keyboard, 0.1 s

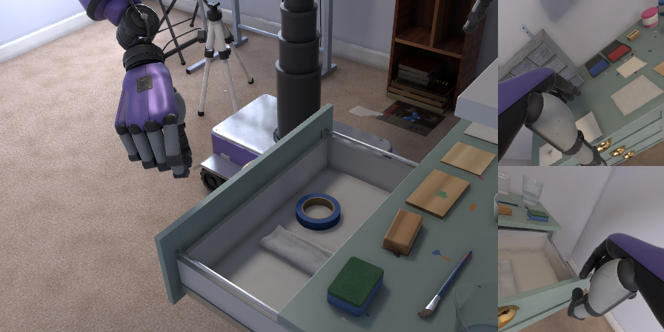R -186 746 962, 22 95 -23, 1 -24 -97, 12, tips 30 55 196, 30 110 198, 11 76 130, -17 70 116, -37 69 104. L 601 623 1285, 0 100 0, -76 -1 65, 168, tips 26 19 216, 37 -182 218, 7 -183 219, -22 -184 213, -49 -181 180. Camera 979, -4 61 79, 100 6 0

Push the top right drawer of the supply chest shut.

R> a9 f11 w4 k1 q2
